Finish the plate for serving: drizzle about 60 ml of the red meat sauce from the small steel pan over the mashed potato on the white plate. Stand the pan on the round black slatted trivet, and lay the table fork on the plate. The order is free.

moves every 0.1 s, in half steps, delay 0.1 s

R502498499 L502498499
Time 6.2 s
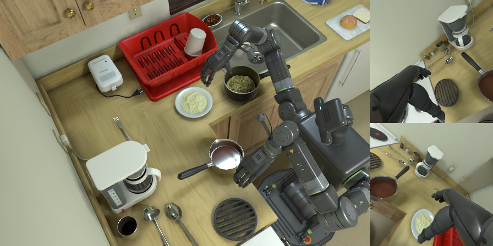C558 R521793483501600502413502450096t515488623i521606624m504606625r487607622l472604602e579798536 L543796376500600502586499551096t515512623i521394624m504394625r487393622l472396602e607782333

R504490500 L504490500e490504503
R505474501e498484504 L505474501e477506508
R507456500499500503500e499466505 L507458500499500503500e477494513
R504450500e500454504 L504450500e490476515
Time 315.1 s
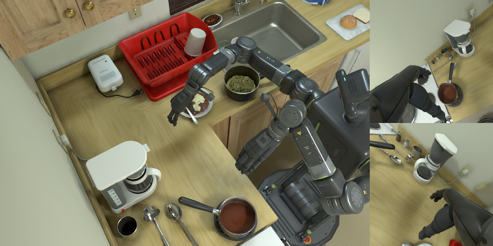C558 R482826456501600502418502443090t515494625i524599626m506599626r490540566l478539560e549800526 L543767376500600502586499551096t515512623i521394624m504394625r487393622l472396602e606762339

R505482472
R504486479
R503490485
R502494492
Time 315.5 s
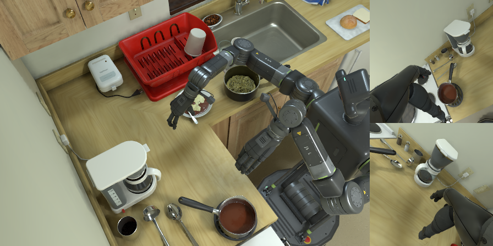C558 R482823451501600502418501443090t515494625i524599626m506599626r490540566l478539560e547799524 L543767376500600502586499551096t515512623i521394624m504394625r487393622l472396602e606762339

hold
hold
hold
hold
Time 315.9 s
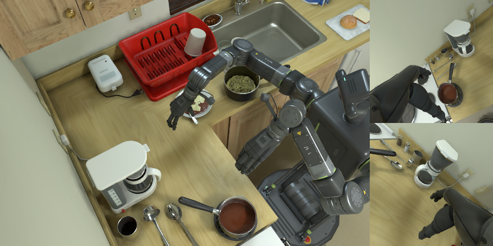C558 R482823450501600502418501443090t515494625i524599626m506599626r490540566l478539560e547799523 L543767376500600502586499551096t515512623i521394624m504394625r487393622l472396602e606762339

hold
R504498500
hold
hold
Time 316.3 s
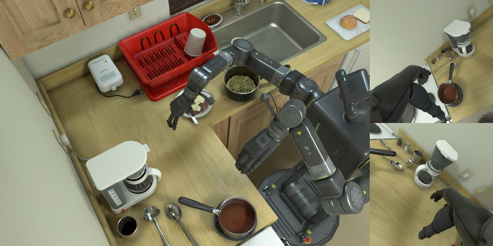C558 R482823450501600502418501443090t515494625i524599626m506599626r490540566l478539560e547799523 L543767376500600502586499551096t515512623i521394624m504394625r487393622l472396602e606762339

hold
hold
hold
hold
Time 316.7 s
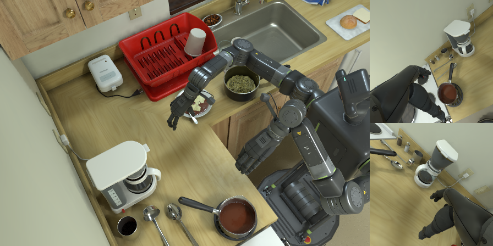C558 R482823450501600502418501443090t515494625i524599626m506599626r490540566l478539560e547799523 L543767376500600502586499551096t515512623i521394624m504394625r487393622l472396602e606762339

hold
hold
hold
hold
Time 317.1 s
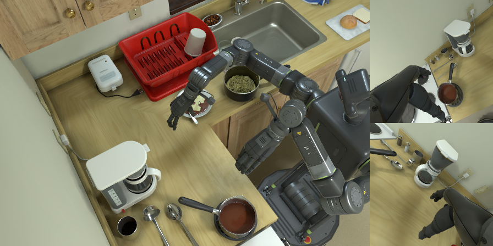C558 R482823451501600502418501443090t515494625i524599626m506599626r490540566l478539560e547799523 L543767376500600502586499551096t515512623i521394624m504394625r487393622l472396602e606762339

hold
hold
hold
hold
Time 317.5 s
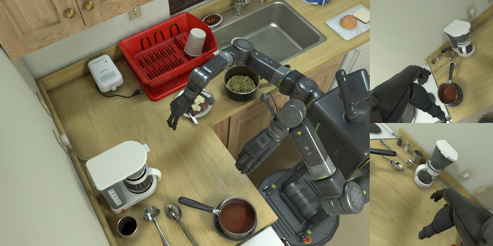C558 R482823451501600502418501443090t515494625i524599626m506599626r490540566l478539560e547799523 L543767376500600502586499551096t515512623i521394624m504394625r487393622l472396602e606762339

hold
hold
hold
hold
